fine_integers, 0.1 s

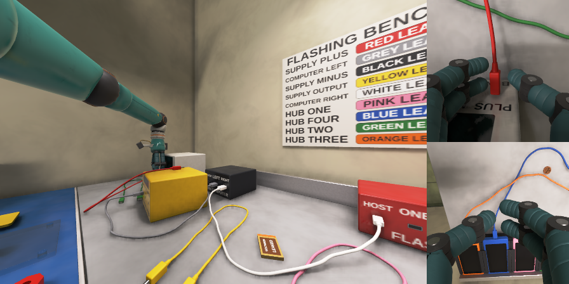R 339 -420 233, 0 0 -100, 18 98 0, 4, tips 0 -11 146, 12 10 147, -12 10 147. L 521 607 52, -10 -9 -99, 28 95 -12, 20, tips 0 19 145, 12 -18 146, -12 -18 146. Base. Head 36 0. Camera 171 53 186, 81 59 0, 59 -81 0
33878,-42009,23319,2777,31244,21,379,0,-1077,14575,1151,987,14654,-1152,1037,14655,52061,60683,5166,-4393,-30209,1632,1975,0,1907,14535,1151,-1751,14637,-1151,-1804,14635,0,0,0,6287,2

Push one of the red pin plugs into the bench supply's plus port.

33884,-42009,23319,2777,31244,21,423,0,-1070,14577,1151,981,14647,-1152,1026,14658,52132,60599,5482,-4390,-30205,1629,1963,0,1890,14545,1151,-1835,14679,-1152,-1761,14648,1,0,0,6269,2
